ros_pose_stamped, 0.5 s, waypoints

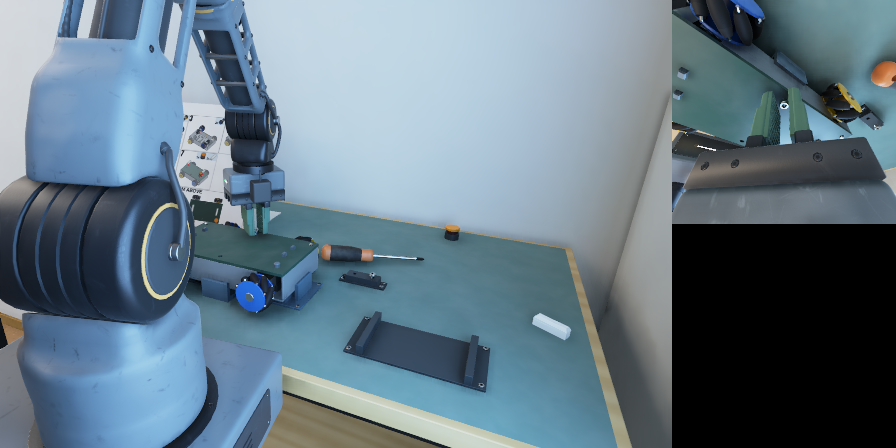R 460 59 86, 1 0 -100, 67 -74 0, 14. Base. Camera -190 -256 362, 91 23 -35, 26 -97 3
pose: {position: {x: 0.4599, y: 0.0594, z: 0.0862}, orientation: {x: -0.933, y: -0.360, z: -0.004, w: 0.000}}
gripper: {position: 0.0137}
base: {forward: 0.0000, left: 0.0000, turn_left: 0.000}

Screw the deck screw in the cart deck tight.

pose: {position: {x: 0.4598, y: 0.0593, z: 0.0861}, orientation: {x: -0.933, y: -0.360, z: -0.004, w: 0.000}}
gripper: {position: 0.0076}
base: {forward: 0.0002, left: 0.0000, turn_left: 0.000}
